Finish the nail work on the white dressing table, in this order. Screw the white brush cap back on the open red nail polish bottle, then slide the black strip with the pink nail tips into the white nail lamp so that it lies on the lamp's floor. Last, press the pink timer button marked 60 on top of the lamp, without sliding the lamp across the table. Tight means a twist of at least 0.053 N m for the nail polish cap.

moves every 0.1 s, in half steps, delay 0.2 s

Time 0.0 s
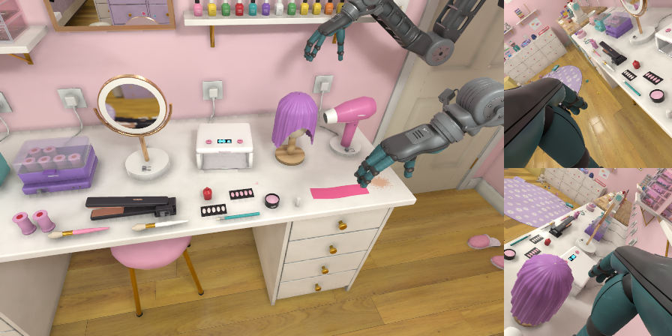C542 R566595498494599491404492472096t515488623i521606624m504606625r487607622e669593522 L578611368495600504599504514096t515512623i521394624m504394625r487393622e693581357

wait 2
Li501500500r500511501
Li502500500m501500500r500542494
Lm502500500r502564467
Lr503552448
Li501500500r503525455
Lr501503475
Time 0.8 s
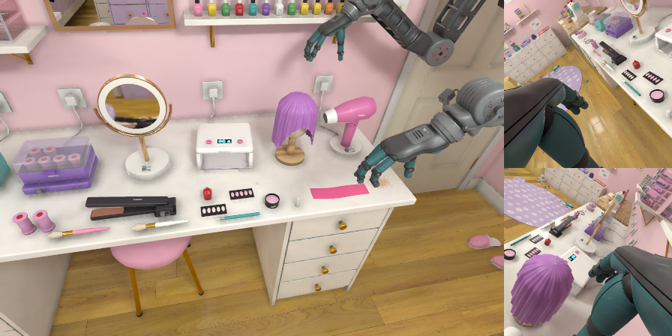C542 R566595499494599491404492472096t515488623i521606624m504606625r487607622e669593522 L578611368495600504599504514096t515512623i523395624m505394625r488436614e693581357

Lr500500492
Lr500499496
Lr500500498
Ri501500500r500489501
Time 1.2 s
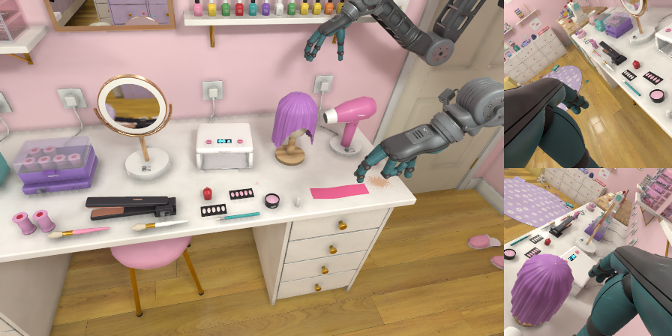C542 R566595499494599491404492472096t515488623i521606624m504606625r487607622e669593522 L578611368495600504599504514096t515512623i524395624m506394625r490460568e693581357

Ri502500500m501500500r500458494
Rm502500500r502436467
Rr503448447
Ri501500500r502476456
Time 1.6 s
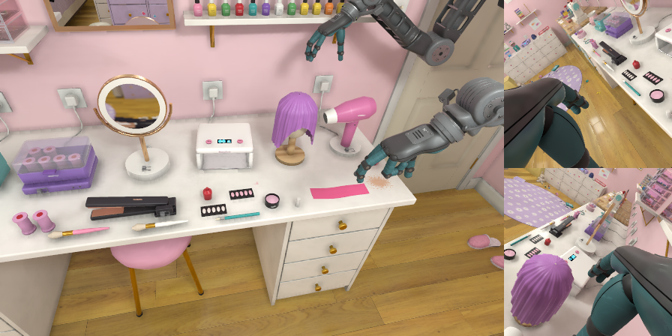C542 R566595499495599491404492472096t515488623i522605624m504606625r487579621e669593522 L578611368495600504599504514096t515512623i524395624m506394625r490460566e693581357

Rr501496478
Rr500499493
Rr500500495
Rr500501496 B502500500
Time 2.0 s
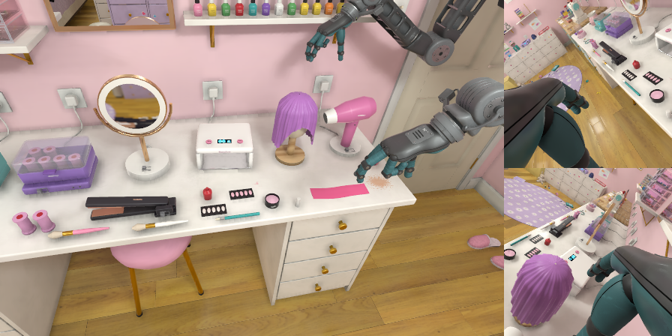C542 R566595499494599491404492472096t515488623i524605624m506606625r490540571e669593522 L578611368495600504599504514096t515512623i524395624m506394625r490460566e693581357

B506500502
B512500503
B518500505
B524500506
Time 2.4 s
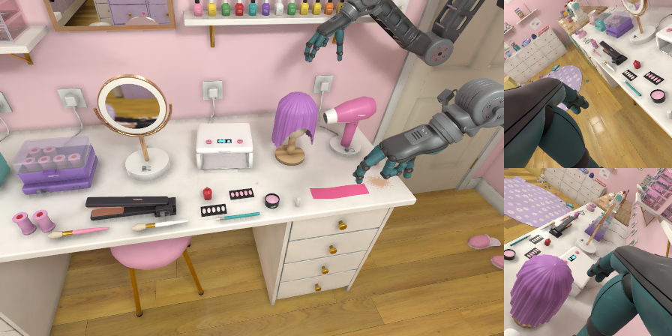C542 R564596498495599491405492471096t515488623i524605624m506606625r490540566e668593521 L577611367495600504599504515096t515512623i524395624m506394625r490460566e692581357

B530500508
B536500509
B541500511
B546499512
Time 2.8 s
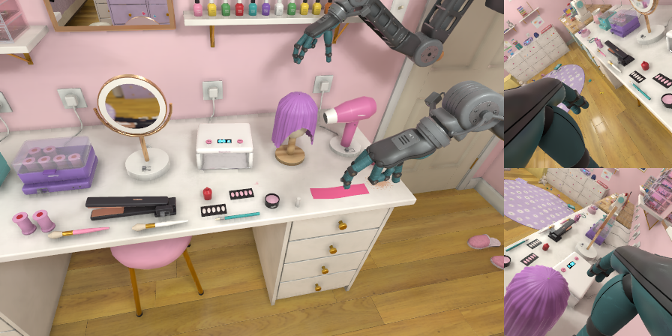C542 R553596493495599491405492469096t515488623i524605624m506606625r490540566e657593519 L568611363495600504599504517096t515512623i524395624m506394625r490460566e684581355

B551498513
B555498514
B559498516
B562496517
